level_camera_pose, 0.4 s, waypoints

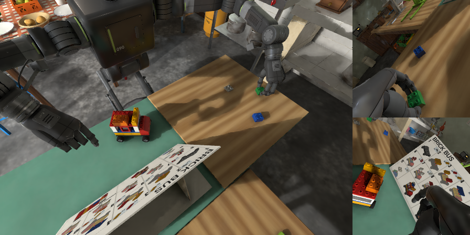R -274 430 209, 0 100 0, 94 0 -33, 52, tips 15 1 124, 15 93 125, 7 44 74, -10 41 66, -21 39 60. L 385 560 515, 0 100 0, -17 0 99, 28, tips 15 -23 125, 24 -66 126, 6 -67 126, -10 -41 66, -21 -39 59. Base. Camera 592, 0 84 55, 100 1 0
R431608302500600500594500467052t500500500i500500500m500500500r500500500l500500500 L596640379500600500483500599028t500500500i500500500m500500500r500500500l500500500 B500500500

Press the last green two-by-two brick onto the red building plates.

R431608302500600500594500465053i500501500 L596638379500600500484500599011t503468488i498516495m499515493r500500495l501500497
